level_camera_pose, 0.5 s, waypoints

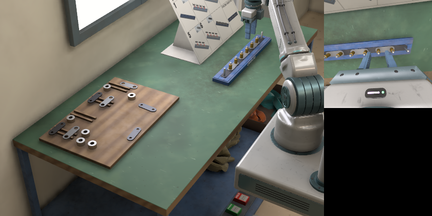R 348 970 1892, 1 100 0, 54 0 84, 41. Base. Camera 1058, -1 58 82, 100 2 0
R587742723501600500554500584041 B500500500

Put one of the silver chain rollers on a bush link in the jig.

R550742696501600500554500584041
